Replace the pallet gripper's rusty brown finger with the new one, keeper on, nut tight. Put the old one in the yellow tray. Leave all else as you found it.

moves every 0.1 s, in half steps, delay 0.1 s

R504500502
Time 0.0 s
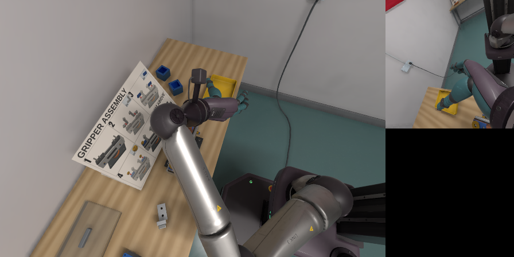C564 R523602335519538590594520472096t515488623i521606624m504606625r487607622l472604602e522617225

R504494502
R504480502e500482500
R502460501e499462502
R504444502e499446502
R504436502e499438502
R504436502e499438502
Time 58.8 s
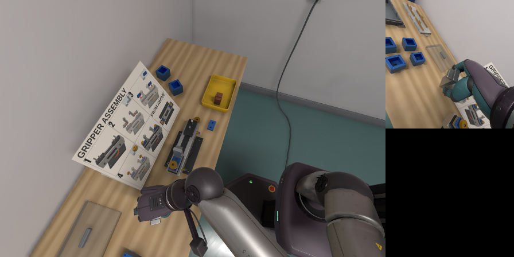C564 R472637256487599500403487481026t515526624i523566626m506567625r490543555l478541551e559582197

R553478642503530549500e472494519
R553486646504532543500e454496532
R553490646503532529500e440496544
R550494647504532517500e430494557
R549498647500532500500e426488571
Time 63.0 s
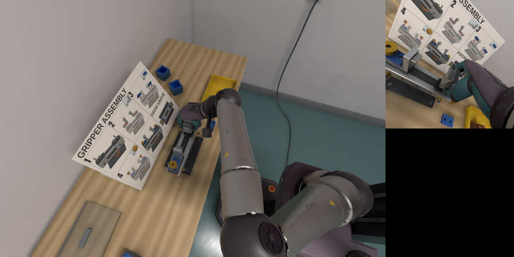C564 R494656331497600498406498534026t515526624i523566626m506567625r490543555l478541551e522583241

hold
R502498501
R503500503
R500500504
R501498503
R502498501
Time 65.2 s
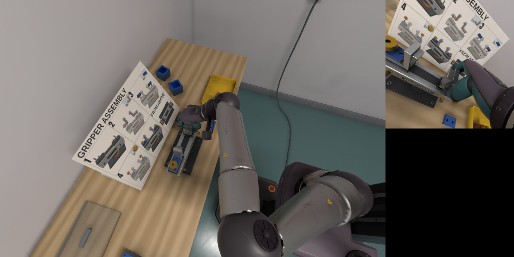C564 R494660331497600498406498535026t515526624i523566626m506567625r490543555l478541551e521584242

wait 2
R504500500t503528490i498484495m499486494
Rt501510498i500494499m500495499
Rt500499500i500501500m500501500
Rt500497500i500503500m500503500
Rt500495500i499505500m500504500
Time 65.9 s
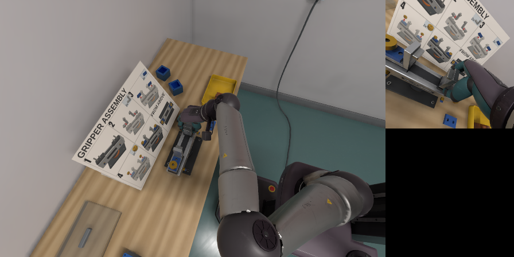C564 R494661331497600498406498535029t515524624i524568626m506569626r490543555l478541551e521585242

Rt500490500i500509499m500510500r500498504l500499504
Rt500493500i500508499m500510500l500499503
Rt500497500i500504499m500504500r500498507l501498506
Rm500499500l500500503
Ri500499500r500500502l500500503
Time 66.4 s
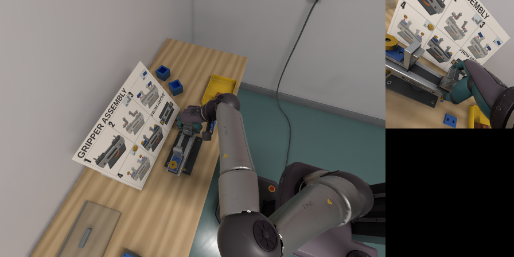C564 R494661331497600498406498535047t514516624i523577625m506578625r490541561l478540556e521585242

R502494501r500500502l500500502
R502478501e503496497
R502456501e509486493
R502436501r500500502l501500501e517476492
R502424501e519472491
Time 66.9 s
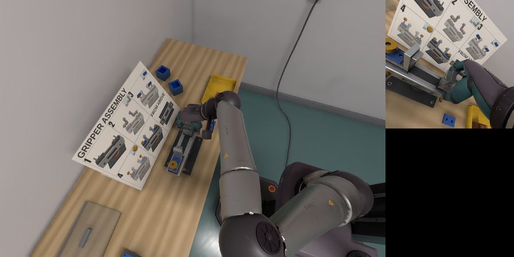C564 R494657331497600498406498535045t515517624i523576625m506577625r490541564l478540558e521584241

R506420502
R513422510r500499501l500499501
R542442529
R575466554501500498500
R603488574502502496500e493480577
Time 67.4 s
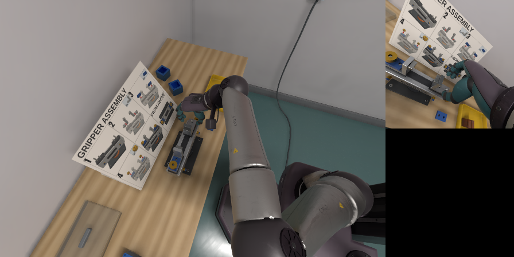C564 R496644332497600498406498535045t515517624i523576625m506577625r490540566l479539560e525578240

R617504582502502496500e489486593
R611530577502502496500e485498598
R596558567502500496500e481512596
R566588545e475528579
R539608525501500498500e472542560
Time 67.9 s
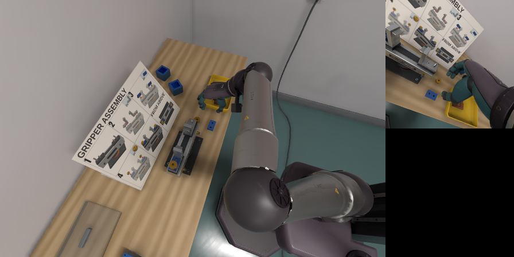C564 R517648348500600500407500536045t514517624i523576625m506577625r490540566l479539560e523575257

R519616510e470550544
R509614504e472554536
R506598501e477550529
R503578499
R503548499
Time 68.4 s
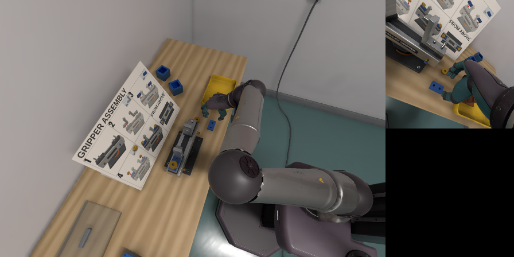C564 R521670350500600500407500536045t515517624i523576625m506577625r490540566l479539560e518584268

hold
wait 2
R502500501
hold
R502502501
R502518501
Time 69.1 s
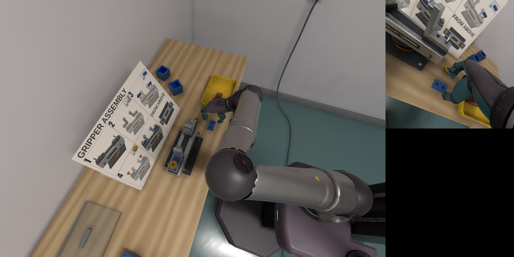C564 R521674350500600500407500536045t515517624i523576625m506577625r490540566l479539560e517588270

R503534499
R503546499
R503550499
R503544499
R503536499e490528509
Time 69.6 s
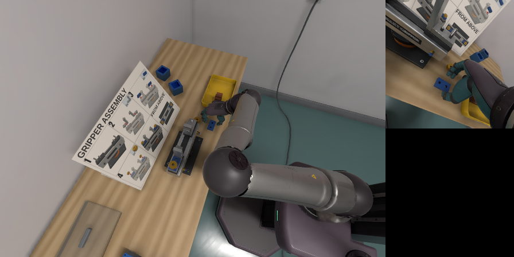C564 R521680350500600500407500536045t515517624i523576625m506577625r490540566l479539560e515591272

R502524501
hold
hold
hold
hold
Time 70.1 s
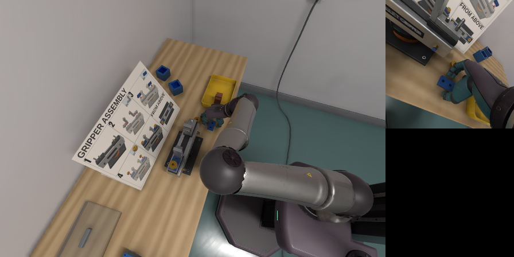C564 R521685350500600500407500536045t515517624i523576625m506577625r490540566l479539560e514595273

Rt500505500i500496500m500495500
hold
Ri500496500m500495500
Rt500504500i500496500m500495500
Ri500496500m500495500
Rt500504500i500496500m500495500
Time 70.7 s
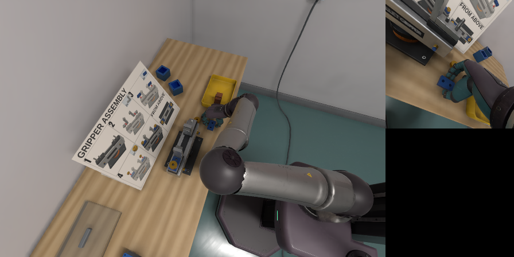C564 R521685350500600500407500536034t515522624i523572625m506570625r490540566l479539560e514595273

Rt500504500i500496500m500495500
Rt500501500i500496500m500499500
Rt500499500i500496500
R503500499t500504499i500499500m500497499
Rt501511498i500498499m500494498r500501498l500501498
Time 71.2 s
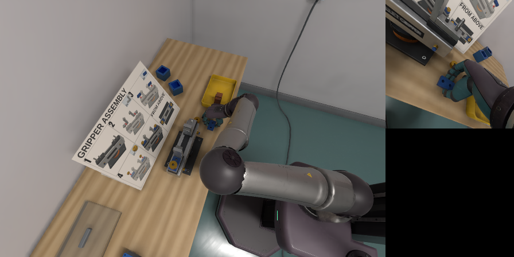C564 R521685350500600500407500536028t515523625i523566625m506567626r490540566l479539560e514595273

R503498499t502518496i499495498m500491497r500500497l501500497
R502494501t502519495i499493498m499491496l501501497
R502490501m499490496r500500497l501501497
R502484501i499492498r500500497
R503476499l500500498
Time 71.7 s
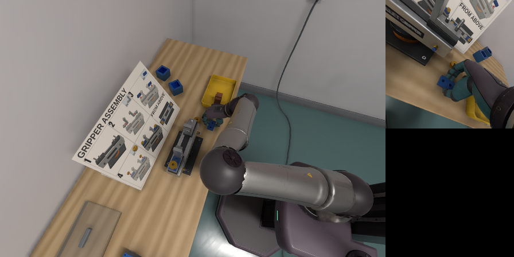C564 R521685350500600500407500536025t515526624i523566625m506566625r491540563l479540556e514594273

R503468499r499500497l500500498
R503460499
R502458501r500501497l500501498
R502468501
hold
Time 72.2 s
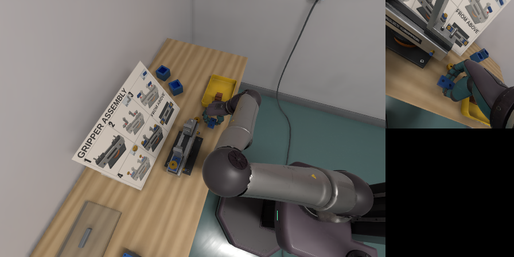C564 R521679350500600500407500536025t515526624i523566625m506566625r490540559l479540553e516590271

Rt500517496r500501498l500501498
hold
hold
Rt501517495r499501499
R503496499
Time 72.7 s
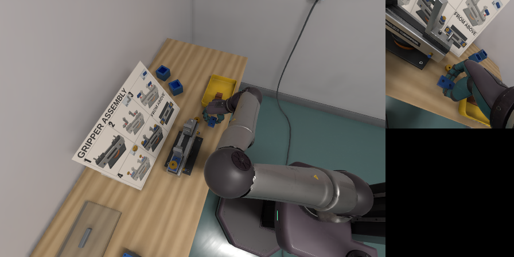C564 R521677350500600500407500536025t515526624i523566625m506566625r490542556l478542551e516588271

R503478499e503494493
R503456499e508482486
R502430501e514466478
R502408501e521454472
R500396500e524448469
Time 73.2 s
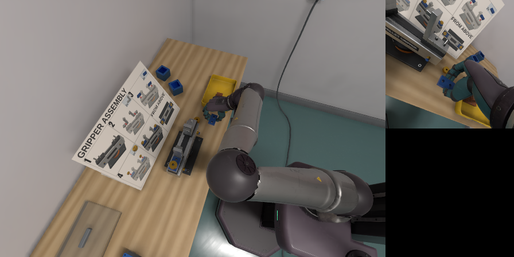C564 R521670350500600500407500536025t515526624i523566625m506566625r490542556l478542551e517586269

R495392496e526450463
R476400485500498500500e524458454
R451416473e520472439
R421442460498496499500e512488431
R404468450498494499500e507502431
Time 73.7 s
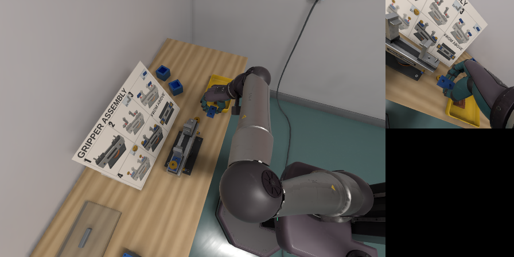C564 R516650347500600500406500535025t515526624i523566625m506566625r490542556l478542551e522577260

R402486450497494501500e502510438
R411496454
R432504465
R456510477499498502500
R477510488
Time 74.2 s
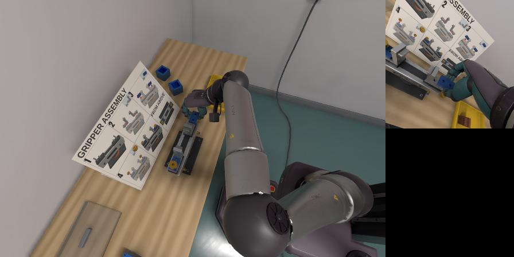C564 R498648338500600499405500533025t515526624i523566625m506566625r490542556l478542551e523578248

hold
hold
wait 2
R503504499
R503508499
R503512499
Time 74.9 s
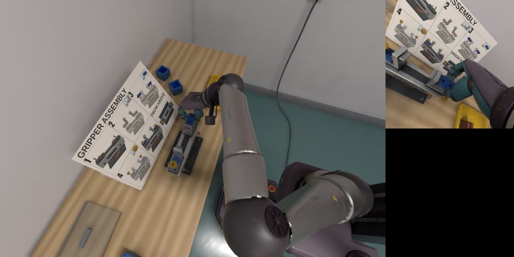C564 R496650337500600499405500532025t515526624i523566625m506566625r490542556l478542551e523579247

R502512501
R502512501
R502512501
hold
hold
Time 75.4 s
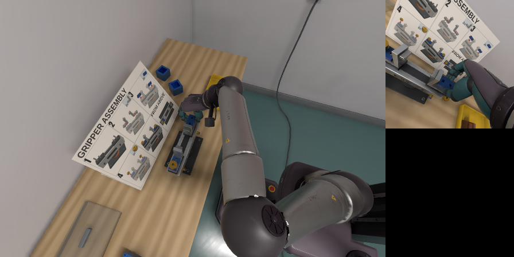C564 R496652337500600499405500532025t515526624i523566625m506566625r490542556l478542551e522580247

hold
hold
R504504502499500502500
R504510502498500504500
R504514502
R504514502
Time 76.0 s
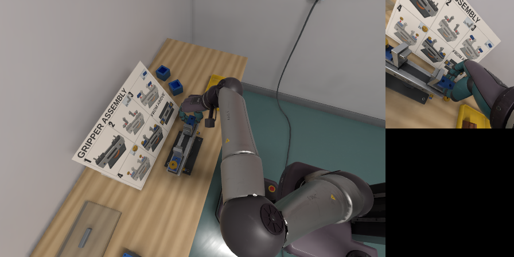C564 R496653337499600498405499532025t515526624i523566625m506566625r490542556l478542551e522580248

R504512500
R504508502
hold
R504502502500498500500
R502500501
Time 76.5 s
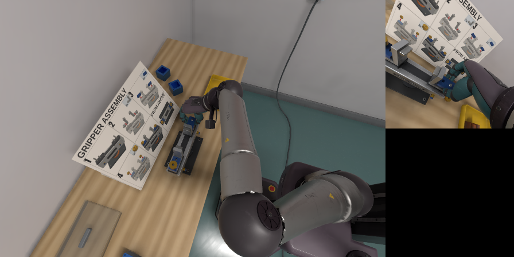C564 R496656337498600498405499532025t515526624i523566625m506566625r490542556l478542551e521581249

R500500500498500499500
R501500498498502499500
R501500498500504500500
R503500499500502500500
R504500500500500500500
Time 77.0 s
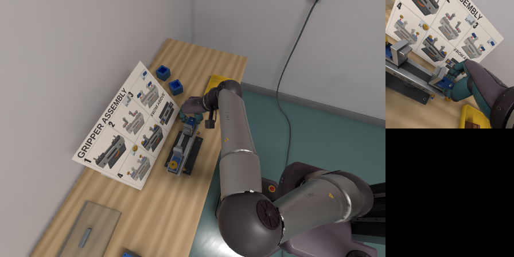C564 R496656337498600498405499532025t515526624i523566625m506566625r490542556l478542551e521581249

hold
R504502502
R502506501
R502508501
R502508501
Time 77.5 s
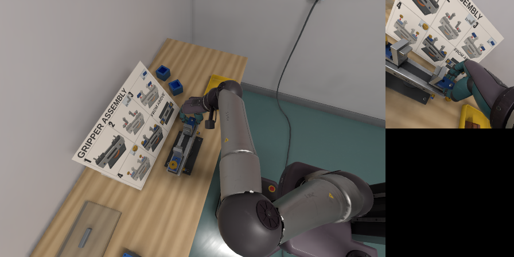C564 R496656337498600498405499532025t514526624i523566625m506566625r490542556l478542551e521581249

R502506501
hold
hold
hold
Rt501513497i500494499m500493498r500501500
Rt500504499i500498499m500498499r500501500
